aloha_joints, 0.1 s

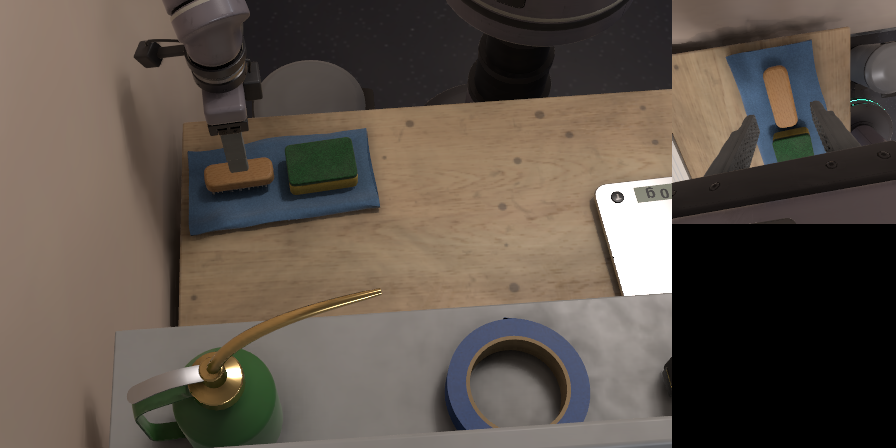R joints 5 61 60 -19 69 16, 638 -51 1015, 1 0 -100, -64 -77 0, 62. Torso joints 268. Camera 1019 502 2010, -33 -33 -88, -66 75 -3
[0.084, 1.062, 1.044, -0.333, 1.210, 0.282, 0.57, 0.268]

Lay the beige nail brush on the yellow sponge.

[0.084, 0.942, 1.129, -0.353, 1.264, 0.264, 0.57, 0.268]
